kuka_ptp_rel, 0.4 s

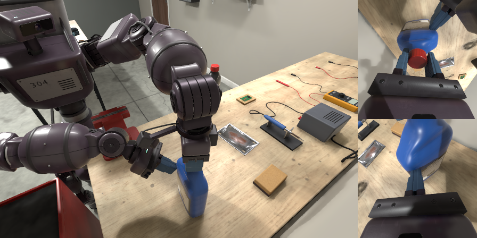R joints 103 17 -75 64 -128 33 -140, 777 246 129, 57 65 -50, 75 -66 0, 0. L joints 122 48 -111 44 124 -86 77, 835 280 221, 0 0 -100, -88 47 0, 39. Torso joints 176. Camera 1033 134 563, -65 37 -66, 52 86 -3

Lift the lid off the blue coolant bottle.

R: PTP_REL {A1 -0.07, A2 -0.01, A3 -0.01, A4 0.00, A5 -0.03, A6 -0.03, A7 0.02}
L: PTP_REL {A1 0.34, A2 -0.13, A3 -1.12, A4 0.02, A5 0.94, A6 0.26, A7 12.39}
L: GRIP(29.2)
